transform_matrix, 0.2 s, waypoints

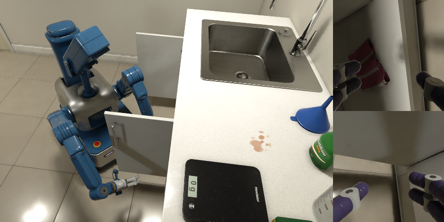R 597 -52 326, -7 78 -62, 60 53 60, 50, tips 0 -34 146, 12 33 146, -12 33 147. L 542 299 271, 55 38 -74, -64 -37 -67, 69, tips 0 44 146, 12 -43 147, -12 -43 146. Camera 1103 -272 1526, -50 43 -75, 62 78 4
right matrix: -0.797 0.600 -0.067 0.597 0.331 0.527 0.783 -0.052 0.505 0.602 -0.619 0.326; gripper: 0.050; thumb: 0.000 -0.034 0.146; index: 0.012 0.033 0.146; middle: -0.012 0.033 0.147
left matrix: 0.532 -0.643 0.551 0.542 -0.846 -0.372 0.382 0.299 -0.041 -0.670 -0.742 0.271; gripper: 0.069; thumb: 0.000 0.044 0.146; index: 0.012 -0.043 0.147; middle: -0.012 -0.043 0.146

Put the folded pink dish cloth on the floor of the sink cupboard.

right matrix: -0.795 0.604 -0.061 0.597 0.337 0.523 0.783 -0.052 0.505 0.602 -0.619 0.326; gripper: 0.049
left matrix: 0.493 -0.669 0.556 0.537 -0.866 -0.316 0.389 0.301 -0.084 -0.673 -0.735 0.276; gripper: 0.070; thumb: 0.000 0.045 0.146
